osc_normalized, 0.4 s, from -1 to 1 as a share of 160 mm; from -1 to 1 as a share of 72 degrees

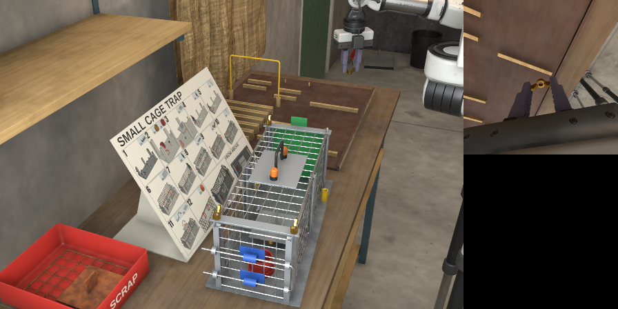R 534 -285 151, 0 -1 -100, -82 -57 0, 31. Base. Camera 265 1237 732, 35 -78 -51, -92 -40 -2

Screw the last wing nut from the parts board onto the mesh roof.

[-0.030, 0.411, 0.169, -0.004, -0.003, 0.217, 1.00, 0.000, 0.000, 0.000]
